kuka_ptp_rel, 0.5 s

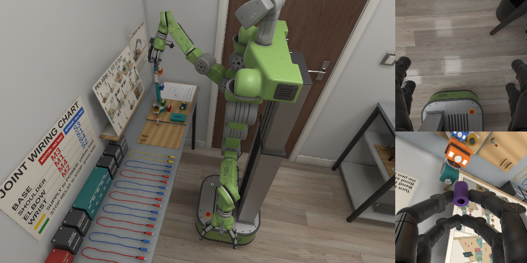R joints 22 17 84 32 132 157 -19, 593 -321 379, 35 18 -92, -51 86 -2, 13, tips 18 -14 146, 18 15 146, -18 6 143, -18 -6 143. L joints 90 -22 -2 131 148 106 -129, 89 490 22, 3 35 -94, 100 -9 0, 126, tips 18 74 147, 18 -74 147, -18 -74 147, -18 74 147. Torso joints 709. Base. Camera 157 902 1082, 8 -70 -71, -99 -16 4

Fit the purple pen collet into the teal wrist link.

R: PTP_REL {A1 1.03, A2 3.07, A3 -2.63, A4 -1.50, A5 -0.05, A6 -0.12, A7 0.24}
R: GRIP(0.3)
